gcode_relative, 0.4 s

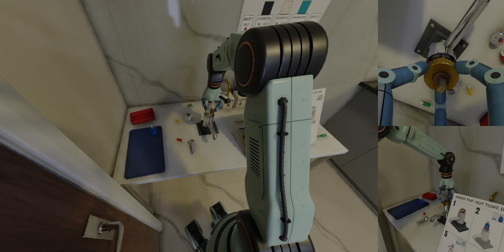R 454 -214 146, 0 0 -100, 36 93 0, 43, tips 0 -29 146, 26 15 146, -27 14 146. Base. Camera 44 168 632, 57 -35 -74, -52 -85 0

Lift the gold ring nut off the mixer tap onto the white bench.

G91 G1 X0.1 Y-1.0 Z0.2 A0.0 B-0.2 C41.2 S28.5
M100 (middle) 1.1 1.1 -0.4
